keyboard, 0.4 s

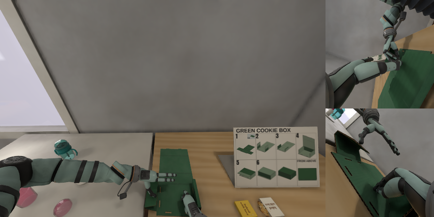R 86 611 233, -12 86 49, -23 -51 83, 0, tips 11 44 101, 18 41 105, 3 44 104. L -24 550 292, 47 82 33, -88 44 18, 81, tips 74 -28 81, 22 -120 82, 4 -129 86. Base. Camera 1382, -1 48 88, 100 2 0

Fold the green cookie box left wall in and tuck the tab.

L> d1 f29 s11 k15 thumb -3 1 3
